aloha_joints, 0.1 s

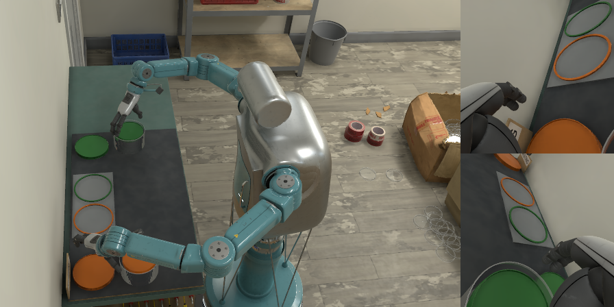R joints 60 68 -43 98 93 -66 -23, 519 -341 108, 0 2 -100, 71 71 2, 96, tips 15 -22 117, 21 116 118, 4 117 119. L joints 89 42 -78 66 98 -58 -26, 643 248 88, -1 -2 -100, -70 71 0, 96, tips 15 35 108, 21 -128 109, 4 -128 110. Torso joints 269. Base. Camera 567 1257 1515, -20 -69 -69, -98 19 10
[1.547, 0.733, -1.359, 1.158, 1.702, -1.008, -0.460, 1.00, 0.015, 0.035, 0.108, 0.021, -0.128, 0.109, 0.004, -0.128, 0.110, 1.049, 1.184, -0.753, 1.713, 1.617, -1.159, -0.402, 1.00, 0.015, -0.022, 0.117, 0.021, 0.116, 0.118, 0.004, 0.117, 0.119, 0.269, 0.000, 0.000, 0.000]

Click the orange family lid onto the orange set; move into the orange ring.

[1.495, 0.645, -1.347, 1.002, 1.699, -0.961, -0.553, 1.00, 0.015, 0.034, 0.108, 0.022, -0.128, 0.109, 0.004, -0.128, 0.110, 1.049, 1.186, -0.752, 1.715, 1.619, -1.159, -0.401, 1.00, 0.015, -0.023, 0.117, 0.021, 0.116, 0.118, 0.004, 0.116, 0.119, 0.269, 0.000, 0.000, 0.000]
